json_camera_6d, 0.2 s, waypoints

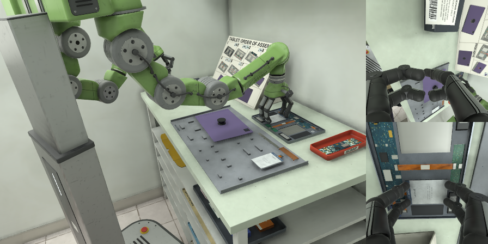R 382 -26 1104, 12 88 45, -94 25 -24, 63, tips 19 -39 146, 18 41 147, -18 41 147, -18 -41 147. L -68 -229 1279, 59 72 36, 79 -60 -9, 0, tips 0 0 147, 18 -11 108, -18 -11 108, -18 11 109. Base. Camera 540, -12 -89 -45
{"right": {"position": [0.382, -0.026, 1.104], "rotation": [0.321, 0.394, -0.861, -0.939, 0.250, -0.236], "gripper": 0.063, "thumb": [0.019, -0.039, 0.146], "index": [0.018, 0.041, 0.147], "middle": [-0.018, 0.041, 0.147], "ring": [-0.018, -0.041, 0.147]}, "left": {"position": [-0.068, -0.229, 1.279], "rotation": [-0.148, -0.336, 0.930, 0.793, -0.602, -0.091], "gripper": 0.000, "thumb": [0.000, 0.000, 0.147], "index": [0.018, -0.011, 0.108], "middle": [-0.018, -0.011, 0.108], "ring": [-0.018, 0.011, 0.109]}, "base": [0.000, 0.000, 0.000]}

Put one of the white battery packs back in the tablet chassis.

{"right": {"position": [0.381, -0.024, 1.104], "rotation": [0.321, 0.389, -0.864, -0.939, 0.251, -0.235], "gripper": 0.048, "thumb": [0.019, -0.019, 0.142], "index": [0.018, 0.012, 0.141], "middle": [-0.018, 0.012, 0.141], "ring": [-0.018, -0.012, 0.140]}, "left": {"position": [-0.068, -0.229, 1.278], "rotation": [-0.148, -0.336, 0.930, 0.792, -0.604, -0.092], "gripper": 0.000, "thumb": [0.000, 0.000, 0.147], "index": [0.018, -0.012, 0.108], "middle": [-0.018, -0.011, 0.108], "ring": [-0.018, 0.011, 0.109]}, "base": [0.000, 0.000, 0.000]}
